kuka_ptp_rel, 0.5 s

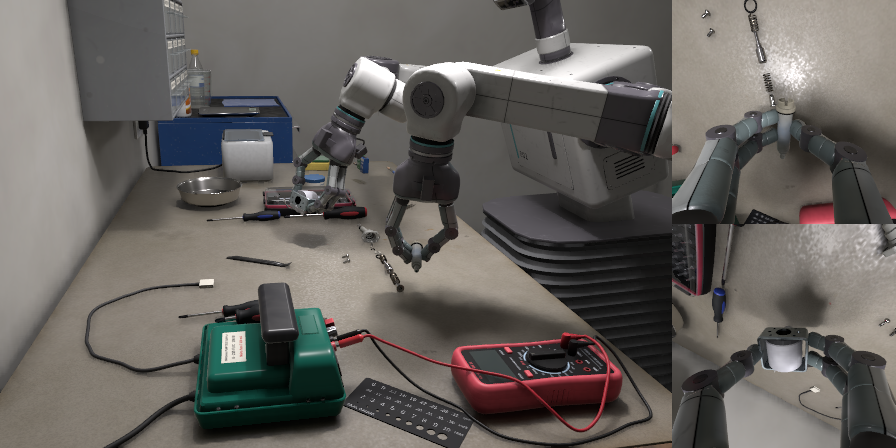R joints 117 2 -92 89 68 -90 -38, 693 114 88, 45 -7 -89, -50 81 -31, 45, tips 0 -31 145, 12 31 146, -12 31 147. L joints 131 80 -99 124 103 -90 27, 560 372 75, 1 -14 -99, -96 29 -5, 9, tips 0 14 144, 12 -12 146, -12 -12 146. Torso joints 80. Camera 815 1089 381, -17 -93 -33, -98 17 2

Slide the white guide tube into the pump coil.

R: PTP_REL {A1 -5.90, A2 9.45, A3 9.83, A4 9.43, A5 4.89, A6 7.65, A7 10.91}
R: GRIP(29.9)
L: PTP_REL {A1 -0.22, A2 4.13, A3 5.06, A4 5.94, A5 11.29, A6 7.23, A7 -21.17}
L: GRIP(0.0)
SET_torso({t1 -1.4})
